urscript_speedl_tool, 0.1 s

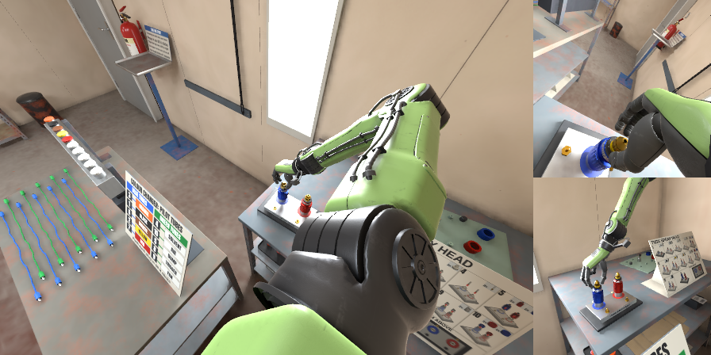R 66 655 517, 1 100 0, -69 1 72, 33, tips 15 23 124, 24 70 126, 6 71 126, -10 41 66. Base. Head -52 50. Camera 1641, 0 77 64, 100 0 0

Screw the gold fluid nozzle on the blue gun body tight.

speedl(in_tool([0.013, -0.001, 0.000, -0.08, -0.01, -0.55]), a=5)
rq_move(168)
set_thumb([0.000, 0.000, 0.000])
set_index([0.000, 0.000, 0.000])
set_middle([0.000, 0.000, 0.000])
set_ring([0.000, 0.000, 0.000])
set_base([0.000, 0.000, 0.00])
set_head([0.00, 0.00])
